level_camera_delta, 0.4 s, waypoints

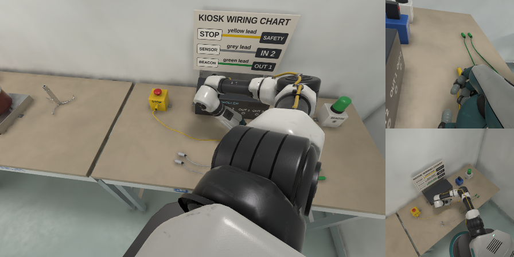R 187 640 513, 24 91 35, 83 0 -56, 16, tips 17 25 106, 17 69 108, 6 43 74, -10 40 66, -21 39 59. Base. Head -57 53. Camera 727, 0 80 60, 100 0 0

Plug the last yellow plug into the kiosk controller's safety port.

R500500499501499501501t500500500i500500500m500500500r500500500l500500500 B448469500
